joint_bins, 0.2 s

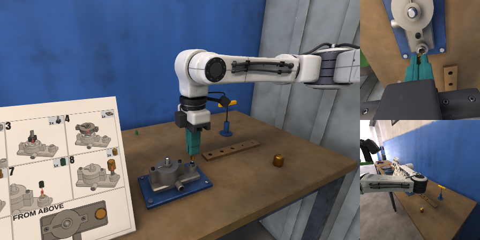R joints 27 81 -91 120 82 -94 -3, 755 198 104, -1 0 -100, 100 10 -1, 5. Torso joints 412. Base. Camera 356 364 364, 88 -29 -37, -31 -95 -2

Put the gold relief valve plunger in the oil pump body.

128 126 125 126 125 130 126 0 128 128 128 128
